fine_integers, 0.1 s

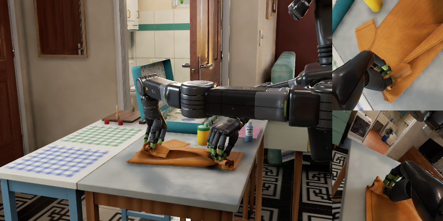R 362 24 41, 14 31 -94, 39 85 34, 2, tips 15 41 122, 20 58 125, 4 58 124, -13 54 122, -28 56 109. L 609 13 50, 5 46 -89, 11 88 46, 3, tips 15 -37 124, 21 -54 126, 4 -56 125, -12 -49 122, -28 -51 109. Base. Camera 97 1165 460, 37 -91 -22, -93 -37 -2
36184,2375,4106,6486,29539,5156,224,1545,4100,12245,2033,5821,12517,358,5829,12446,-1263,5400,12171,-2804,5639,10947,60860,1341,4971,1794,30198,7350,346,1526,-3655,12435,2128,-5443,12580,366,-5559,12528,-1231,-4856,12201,-2790,-5060,10948,0,0,0

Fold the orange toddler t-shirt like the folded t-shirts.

36242,1780,3228,6834,29291,5491,0,1588,4599,12061,2060,5428,12368,375,5586,12347,-1257,5436,12152,-2797,5629,10947,60883,940,3874,2191,30017,7763,64,1507,-3875,12414,2108,-5329,12471,374,-5478,12477,-1230,-4844,12199,-2781,-5056,10949,2,-10,1
